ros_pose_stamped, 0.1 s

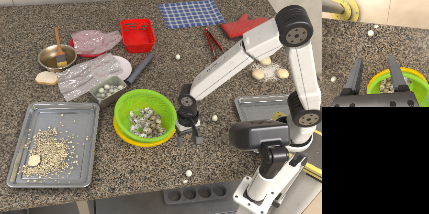R 377 213 199, -16 10 -98, 53 85 0, 42. Camera 105 828 1134, 35 -55 -76, -82 -57 5
pose: {position: {x: 0.3774, y: 0.2131, z: 0.1989}, orientation: {x: -0.275, y: -0.957, z: -0.026, w: 0.090}}
gripper: {position: 0.0420}

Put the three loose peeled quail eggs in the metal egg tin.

pose: {position: {x: 0.3701, y: 0.2015, z: 0.1487}, orientation: {x: -0.380, y: -0.916, z: -0.053, w: 0.121}}
